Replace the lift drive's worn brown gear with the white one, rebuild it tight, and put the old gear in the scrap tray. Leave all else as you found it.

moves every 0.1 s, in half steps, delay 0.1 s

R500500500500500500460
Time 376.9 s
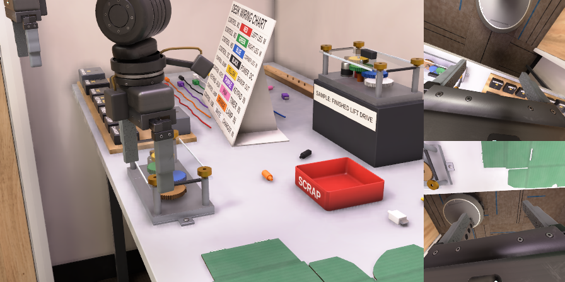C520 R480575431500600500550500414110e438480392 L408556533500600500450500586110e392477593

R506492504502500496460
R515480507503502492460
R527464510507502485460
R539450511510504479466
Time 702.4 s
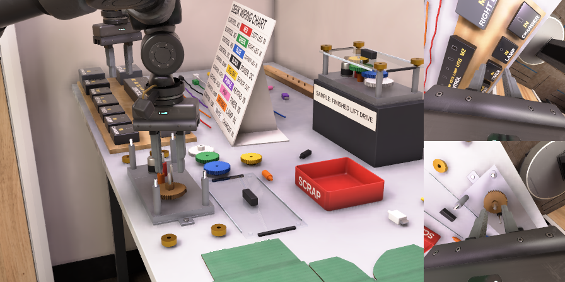C520 R481599489500600500400500509030e476506434 L441581601500600500421500439035e410491650

R498504500500498500503
R496508498
R498514498
R500516498500500500495e504504506
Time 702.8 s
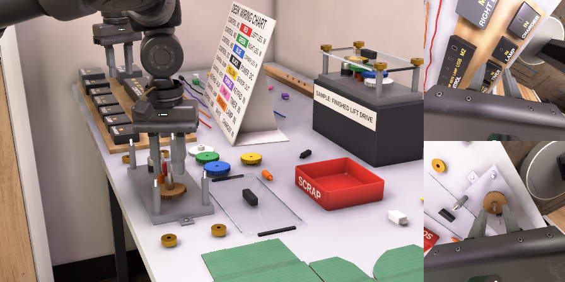C520 R481600489500600500400500508033e476506434 L441581601500600500421500439035e410491650

R500520500e504506506
R500520500
R500520500
R500516498
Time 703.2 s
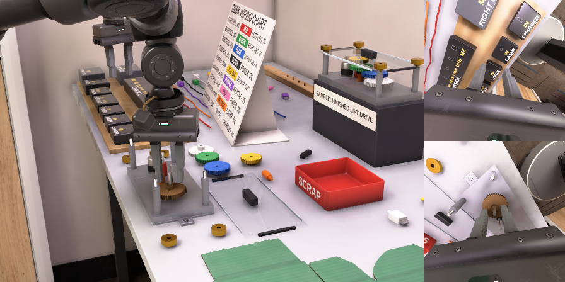C520 R481605489500600500400500508028e478509435 L441581601500600500421500439035e410491650

R498514498
R498510500
hold
R500502500
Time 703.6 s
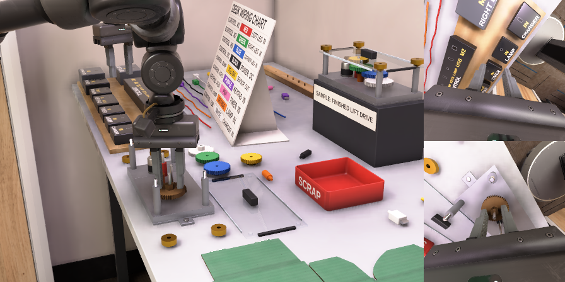C520 R481607489500600500400500508028e478510435 L441581601500600500421500439035e410491650

hold
R500500498500502500494
hold
R498500500500500500494
R498500502500500500494
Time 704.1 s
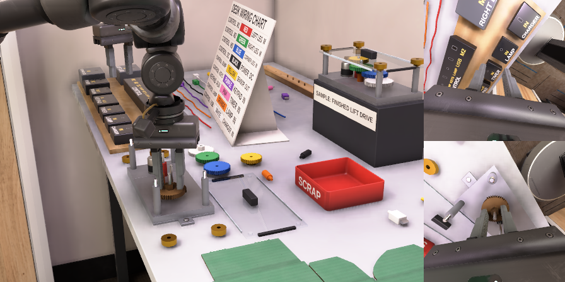C520 R481607489500600500400500509022e478510435 L441581601500600500421500439035e410491650

hold
hold
hold
R500500498500498500494
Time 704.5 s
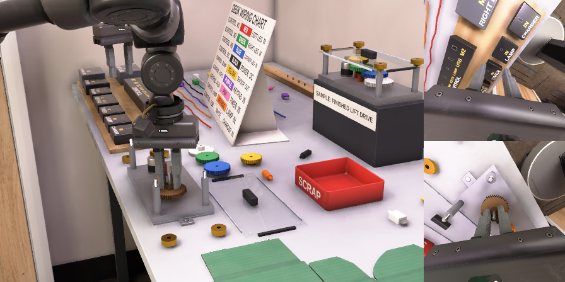C520 R480607489500600500400500509016e478510435 L441581601500600500421500439035e410491650

hold
R500500500500500500494
hold
hold
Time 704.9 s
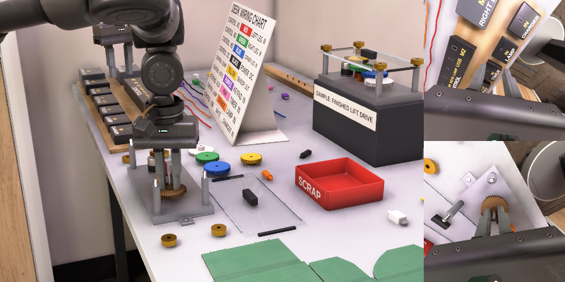C520 R480607489500600500400500508015e478510435 L441581601500600500421500439035e410491650

hold
R500498500
R500494500
R500490500
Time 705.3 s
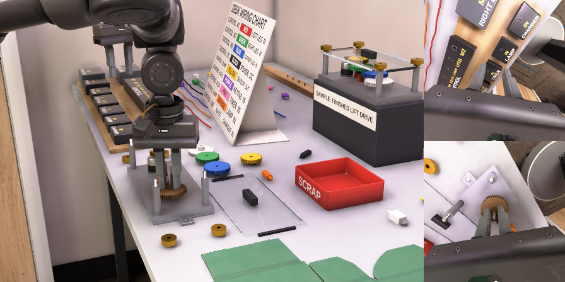C520 R481607489500600500400500508015e478510435 L441581601500600500421500439035e410491650

R500488498
R500486498
R500486500
R500488500
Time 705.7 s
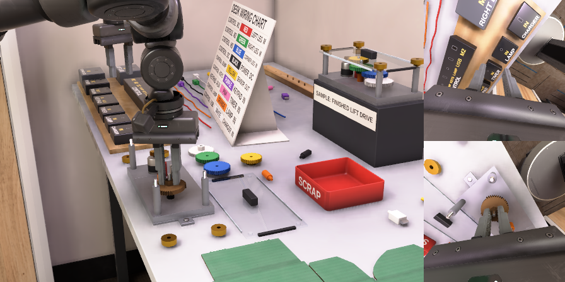C520 R481604489500600500400500508015e477509434 L441581601500600500421500439035e410491650

R500488500
R500488500
R498486500
R498486500
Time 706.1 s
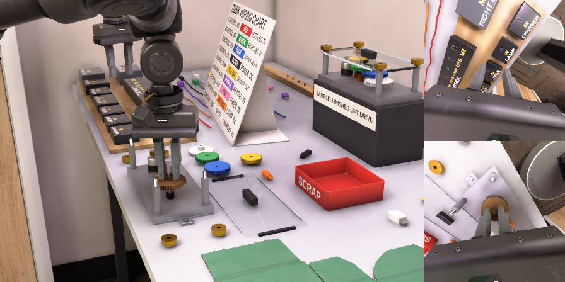C520 R480602489500600500400500508015e477507434 L441581601500600500421500439035e410491650

R500486500
R500488500
R500488500
R500488500
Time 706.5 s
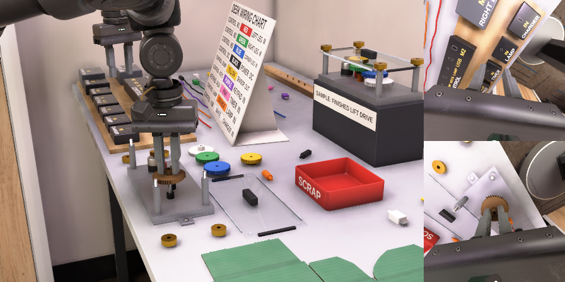C520 R480599489500600500400500508015e476506433 L441581601500600500421500439035e410491650

R500488500
R498488500
R498486500
R500488500
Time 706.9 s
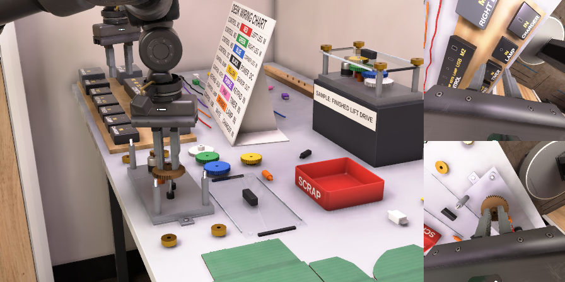C520 R480597489500600500400500508015e476504433 L441581601500600500421500439035e410491650

R500488500
R500488500
R500490502
R498492502
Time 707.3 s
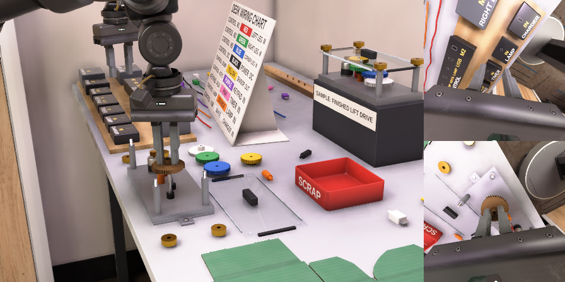C520 R480594489500600500400500508015e475503433 L441581601500600500421500439035e410491650

hold
R500498500
hold
hold
R500496500
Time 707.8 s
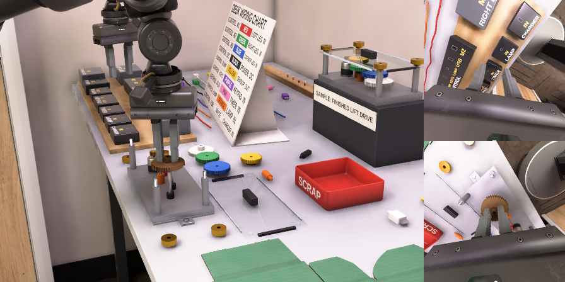C520 R480594489500600500400500508015e475502433 L441581601500600500421500439035e410491650

R500484502
R506470504
R531472508e495478510
R557482512500500498500
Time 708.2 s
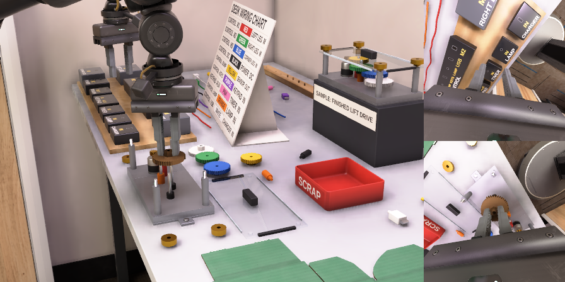C520 R481590490500600500400500508015e474500433 L441581601500600500421500439035e410491650

R575492512
R583498512500500496500
R583500510500500494500
R583500512
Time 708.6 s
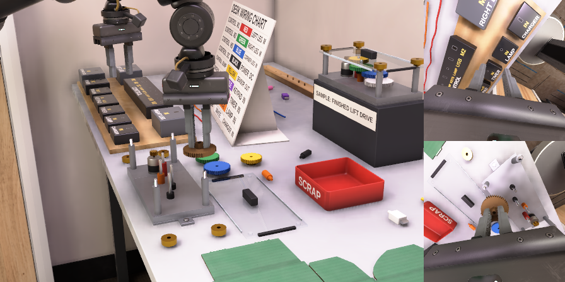C520 R499588492502600500400502508015e476500439 L441581601500600500421500439035e410491650

R583500512502500494500
R583500514502500494500
R583504512502500494500e511504541
R583508510499500492500
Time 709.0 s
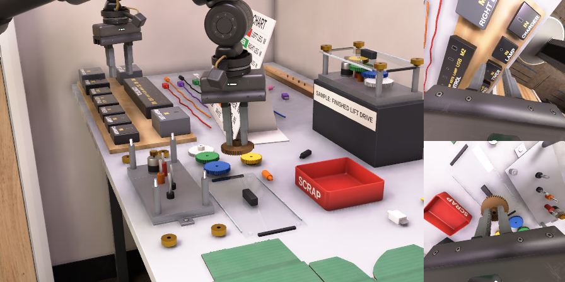C520 R514588495505600501400505508015e478501444 L441581601500600500421500439035e410491650

R583514508499500490500
R581514508501500490500
R583514508501500492500
R581514508501500492500
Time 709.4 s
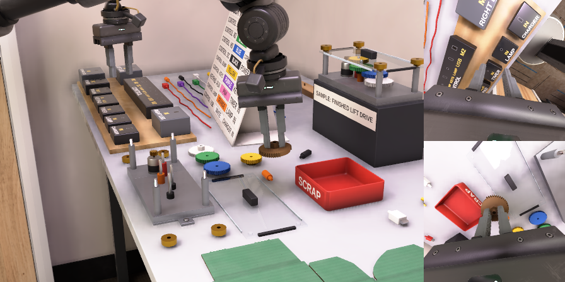C520 R531591496510600501401510509015e481503454 L441581601500600500421500439035e410491650

R581514510499500490500
R581514510499500490500
R577520508499500492500
R571528507502500494500
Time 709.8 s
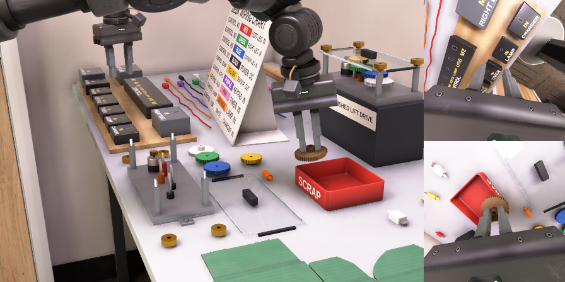C520 R548594498515599501401515509015e483510467 L441581601500600500421500439035e410491650

R550548504e505572566
R528564502e503572544
R512562501e502556524
R504546500500500498500e501538510
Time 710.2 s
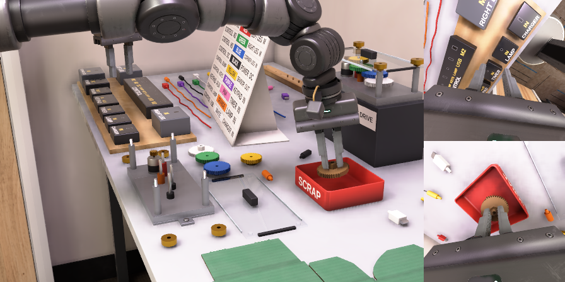C520 R557606499517599502402516509015e484526481 L441581601500600500421500439035e410491650

R500524502e500518502
hold
hold
hold
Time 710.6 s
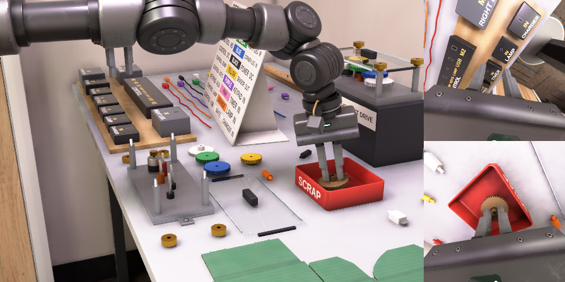C520 R557609499517598502402517509015e484528482 L441581601500600500421500439035e410491650

hold
R500502498
R500504498
R502506498
R502506500
